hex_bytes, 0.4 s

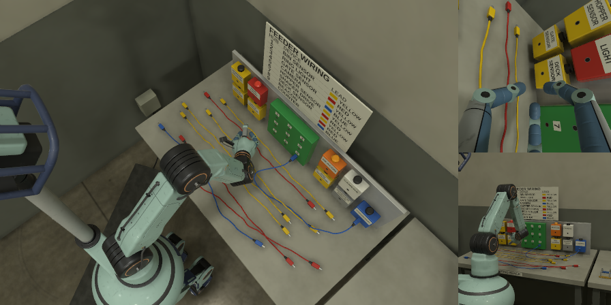R 6 1237 625, 9 45 89, 88 -45 14, 32, tips 0 -24 146, 21 12 147, -21 12 147. Base. Camera 1343, -5 92 40, 100 5 0

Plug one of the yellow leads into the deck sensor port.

9FA70BAA3AC2931668C69800800800800800800800800800800800800
